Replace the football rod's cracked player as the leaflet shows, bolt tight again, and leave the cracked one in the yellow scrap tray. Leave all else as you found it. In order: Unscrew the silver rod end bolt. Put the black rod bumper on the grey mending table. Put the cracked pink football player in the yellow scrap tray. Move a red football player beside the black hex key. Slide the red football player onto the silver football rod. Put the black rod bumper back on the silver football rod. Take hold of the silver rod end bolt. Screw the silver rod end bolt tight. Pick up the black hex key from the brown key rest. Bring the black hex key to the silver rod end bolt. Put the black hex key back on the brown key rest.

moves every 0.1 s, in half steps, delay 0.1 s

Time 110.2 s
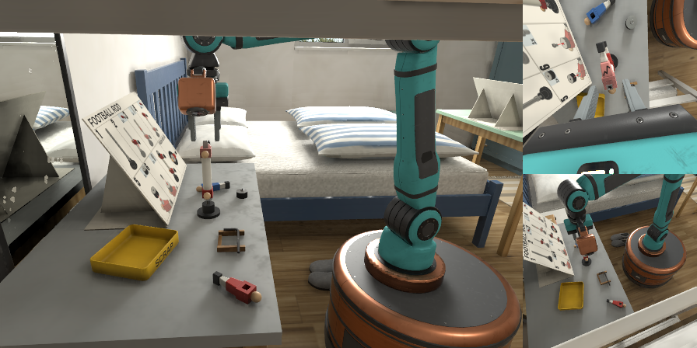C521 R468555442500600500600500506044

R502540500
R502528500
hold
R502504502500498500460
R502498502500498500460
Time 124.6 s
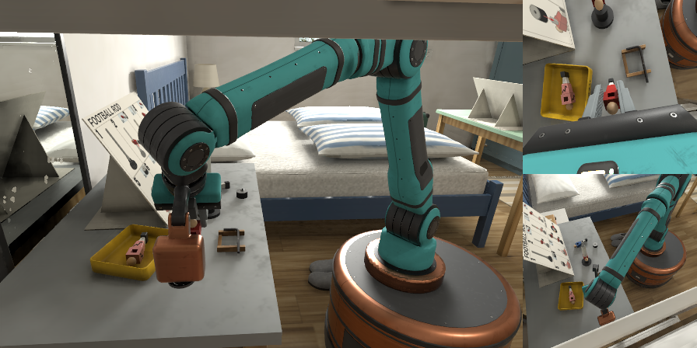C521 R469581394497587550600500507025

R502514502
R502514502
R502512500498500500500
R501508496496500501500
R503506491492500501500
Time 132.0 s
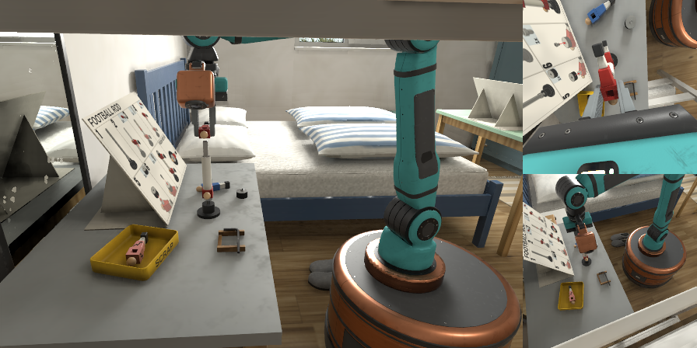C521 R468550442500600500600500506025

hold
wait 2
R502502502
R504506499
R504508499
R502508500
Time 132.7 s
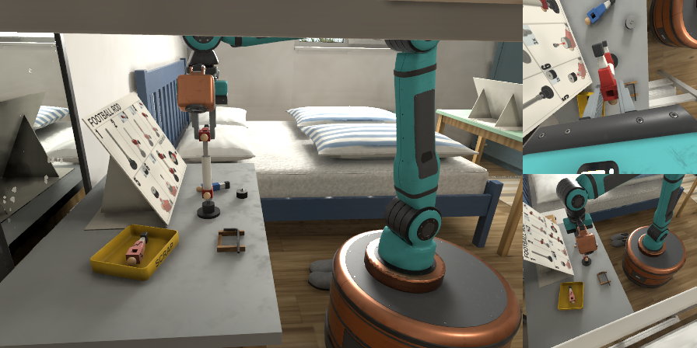C521 R468552442500600500600500506025

R502508502
R502508502
hold
hold
R502498502
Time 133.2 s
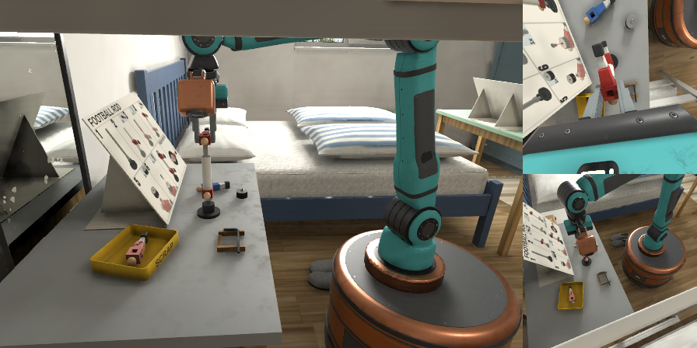C521 R468554442500600500600500506025

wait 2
R502512500
R500526500
R500536500
R502534502
R502528502
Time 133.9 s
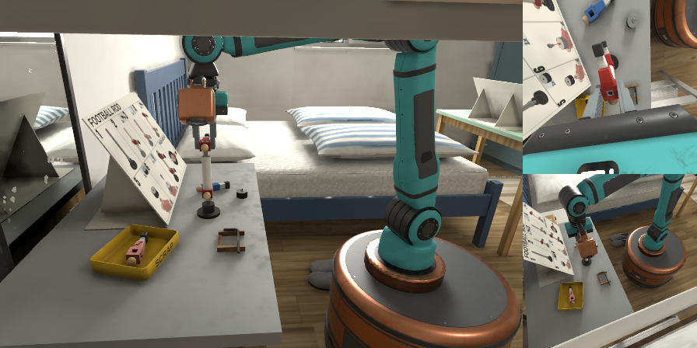C521 R468559442500600500600500506025

R502518502
R502508502
R502502502500500500519
hold
hold
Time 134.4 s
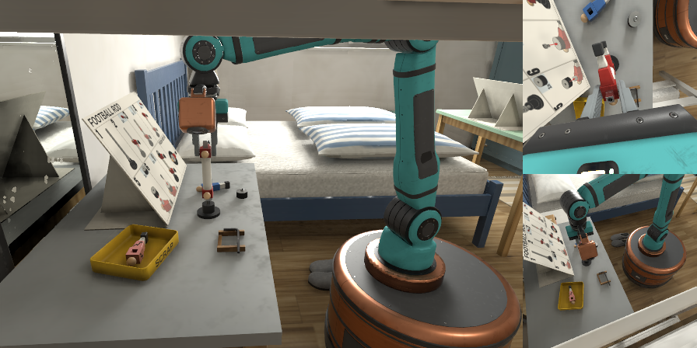C521 R468562442500600500600500506044

hold
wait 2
R502472502
R502448502
R505428503500498500500
R511426508500492500506
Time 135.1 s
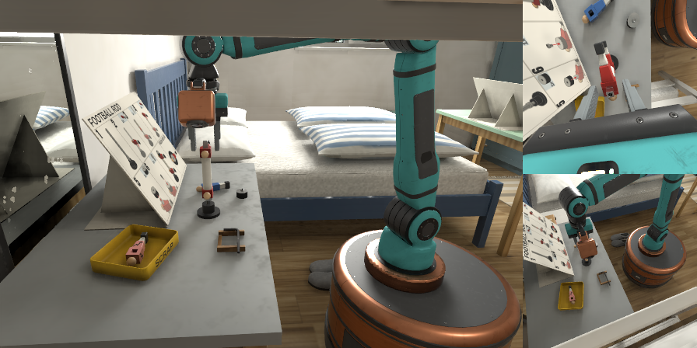C521 R468555442500600500600500507044

R539438530500472500500
R567456556500450500500
R586490584500422500500
R586528598500402500500
R569578595500388500500
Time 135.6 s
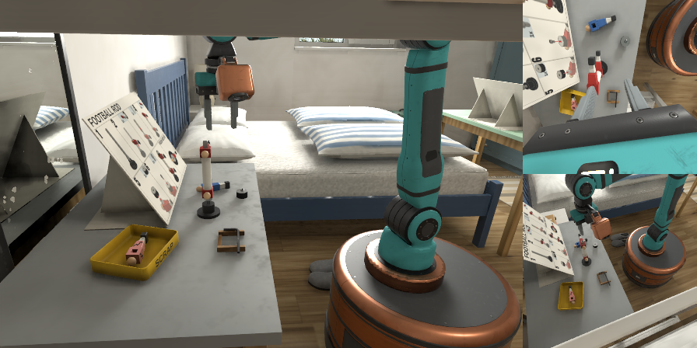C521 R480549455500600500588501547050

R551616581500384500500
R533644560500390500500
R522656541502406500500
R514644524502438500500
R508622513502470500500
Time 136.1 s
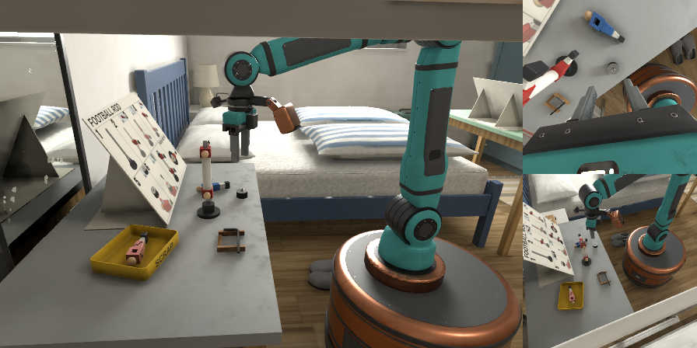C521 R488579468500600499530501595050

R505586505
R505556503
R504526501500500500500
hold
hold
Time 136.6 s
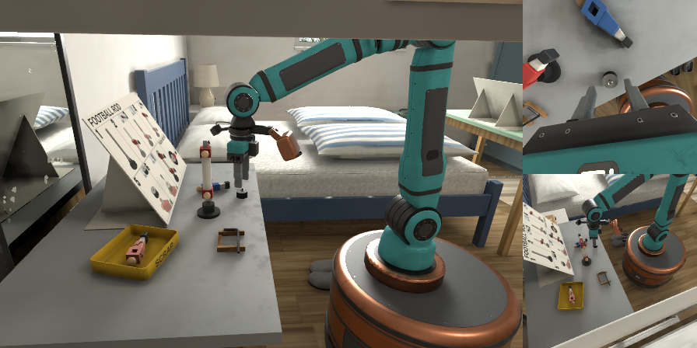C521 R488592469500600499526501597050

hold
R500514502
R500530502
R502540502
R504540499
R504530499
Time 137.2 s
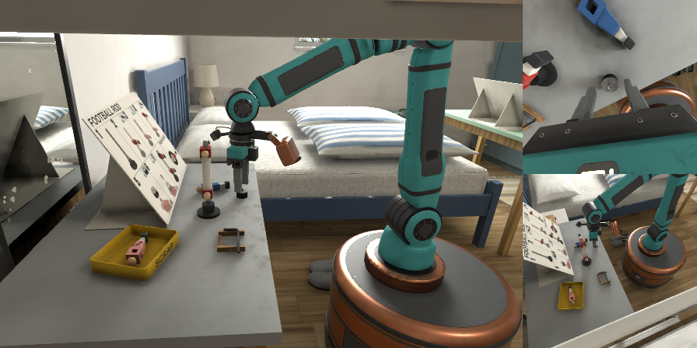C521 R488597469500600499526500596050

R502522500
hold
R502504502500500500460
R502498502500500500460
R502498502500500500460
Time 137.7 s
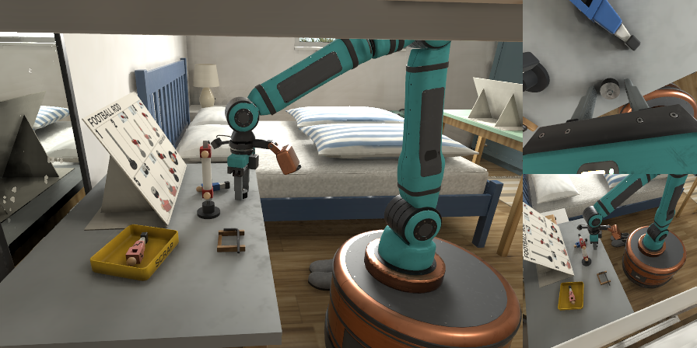C521 R488601469500600499526500596036

R502498500500500500490
R502498500500500500490
R502498500500500500490
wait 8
R502476500
R502452500
R502412500500494500500
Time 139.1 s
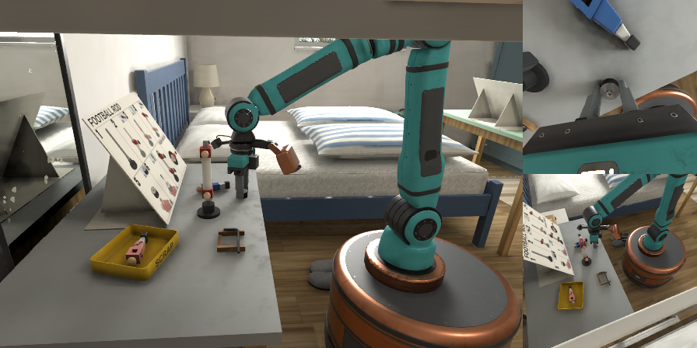C521 R488599469500600500526500596031

R499384496500488500500
R495360491500482500500
R487348480500480500500
R475346467500476500500
R460352453500474500500
